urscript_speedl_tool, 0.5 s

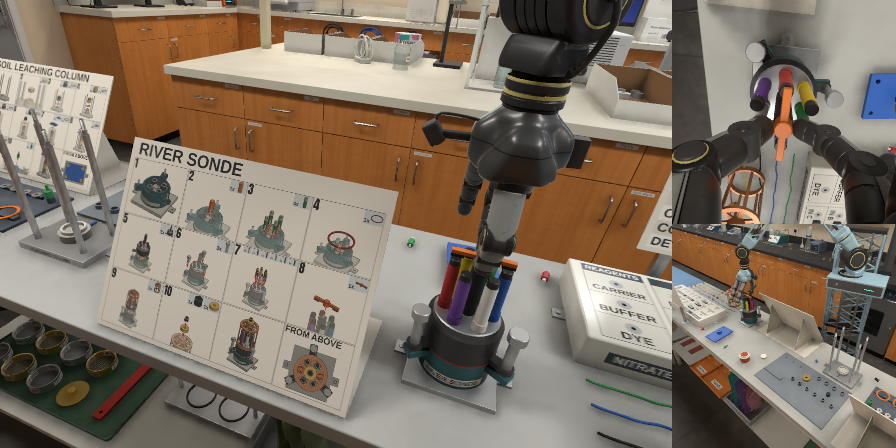R 204 266 403, 0 100 0, 31 0 95, 16, tips 0 -21 176, 30 106 171, 0 18 179, -30 108 170. Base. Camera 480, 3 51 86, 100 -6 0

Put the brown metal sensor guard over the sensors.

speedl(in_tool([0.000, 0.000, 0.000, 0.00, 0.00, 0.00]), a=5)
rq_move(208)
set_thumb([0.000, -0.011, 0.000])
set_index([0.000, 0.024, -0.017])
set_middle([0.000, 0.013, 0.001])
set_ring([0.000, 0.019, -0.015])
set_base([0.000, 0.000, 0.000])
